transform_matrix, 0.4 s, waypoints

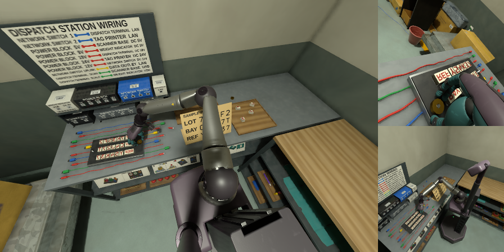R 473 315 43, 0 0 -100, -42 91 0, 35, tips 14 22 124, 24 71 125, 6 71 124, -10 41 62, -22 39 56. Base. Camera 11 131 774, 53 -18 -83, -32 -95 0
matrix: -0.910 -0.416 0.001 0.473 -0.416 0.910 0.001 0.315 -0.001 0.001 -1.000 0.043; gripper: 0.035; thumb: 0.014 0.022 0.124; index: 0.024 0.071 0.125; middle: 0.006 0.071 0.124; ring: -0.010 0.041 0.062; little: -0.022 0.039 0.056
base: 0.000 0.000 0.000

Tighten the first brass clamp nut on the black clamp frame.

matrix: -0.909 -0.416 -0.001 0.472 -0.416 0.909 -0.001 0.315 0.001 -0.001 -1.000 0.047; gripper: 0.045; thumb: 0.015 0.020 0.124; index: 0.023 0.074 0.125; middle: 0.007 0.086 0.126; ring: -0.010 0.040 0.066; little: -0.021 0.039 0.059
